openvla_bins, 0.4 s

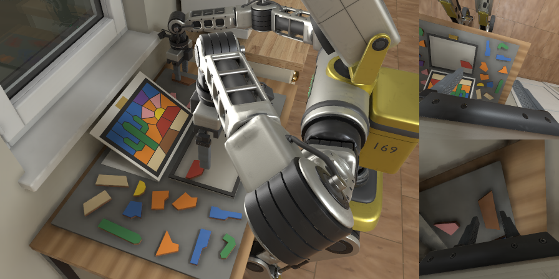R -107 -255 1279, 0 66 75, 43 -68 60, 46. L 12 3 678, 0 66 75, -33 70 -63, 110. Base. Camera 839, 0 -66 -75

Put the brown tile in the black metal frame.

128 129 129 128 128 128 107 128 128 128 128 128 128 255 128 128 128
